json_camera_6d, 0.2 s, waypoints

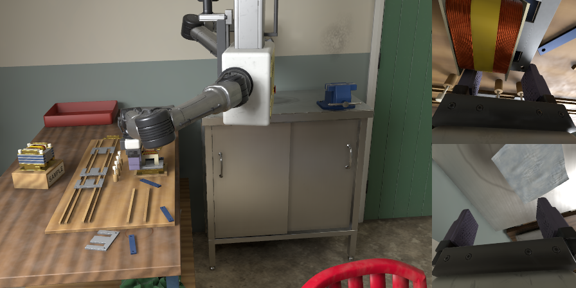R 187 -444 2408, 2 94 35, -16 35 -92, 94. L -296 69 1698, 2 94 34, 7 34 -94, 63. Base. Camera 703, -2 -94 -35
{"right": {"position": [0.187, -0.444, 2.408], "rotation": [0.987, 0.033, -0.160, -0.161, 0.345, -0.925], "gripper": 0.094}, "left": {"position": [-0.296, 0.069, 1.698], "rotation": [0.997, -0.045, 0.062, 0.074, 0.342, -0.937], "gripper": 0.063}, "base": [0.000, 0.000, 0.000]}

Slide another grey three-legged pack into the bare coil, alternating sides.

{"right": {"position": [0.187, -0.444, 2.408], "rotation": [0.987, 0.033, -0.160, -0.161, 0.345, -0.925], "gripper": 0.094}, "left": {"position": [-0.296, 0.069, 1.698], "rotation": [0.998, -0.045, 0.052, 0.064, 0.346, -0.936], "gripper": 0.069}, "base": [0.000, 0.000, 0.000]}
